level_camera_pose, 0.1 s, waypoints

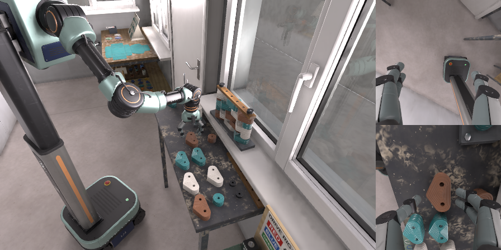R 13 725 839, 0 100 0, 96 0 29, 67, tips 0 -43 145, 12 42 147, -12 42 147. L -620 605 1413, 0 100 0, 78 0 -62, 126, tips 0 75 145, 12 -74 147, -12 -74 147. Base. Camera 782, 0 62 78, 100 0 0
R503681460500600500596500529067t500500500i500500500m500500500 L345651603500600500578500438126t500500500i500500500m500500500 B500500500

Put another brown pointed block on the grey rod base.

R503683459500600500596500529067 B500500501
